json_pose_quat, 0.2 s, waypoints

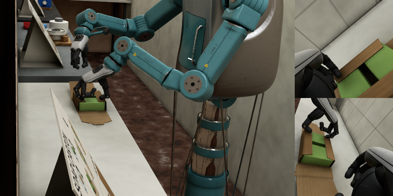R 493 -193 88, -5 18 -98, 57 81 11, 20, tips 17 22 106, 17 72 107, 6 44 74. L 482 28 36, 0 -8 -100, -100 -1 1, 33, tips 18 -14 109, 15 -81 110, 6 -43 75. Camera 749 1558 549, -28 -91 -30, -96 27 8
{"right": {"position": [0.493, -0.193, 0.088], "rotation": [0.052, -0.297, -0.950, -0.076], "gripper": 0.020, "thumb": [0.017, 0.022, 0.106], "index": [0.017, 0.072, 0.107], "middle": [0.006, 0.044, 0.074]}, "left": {"position": [0.482, 0.028, 0.036], "rotation": [0.031, 0.709, -0.704, 0.028], "gripper": 0.033, "thumb": [0.018, -0.014, 0.109], "index": [0.015, -0.081, 0.110], "middle": [0.006, -0.043, 0.075]}}

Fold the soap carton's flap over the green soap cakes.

{"right": {"position": [0.481, -0.214, 0.081], "rotation": [0.110, -0.339, -0.928, -0.105], "gripper": 0.021, "index": [0.017, 0.072, 0.108], "middle": [0.006, 0.044, 0.075]}, "left": {"position": [0.482, 0.028, 0.033], "rotation": [0.030, 0.709, -0.704, 0.028], "gripper": 0.034, "thumb": [0.017, -0.013, 0.110], "index": [0.015, -0.082, 0.110]}}
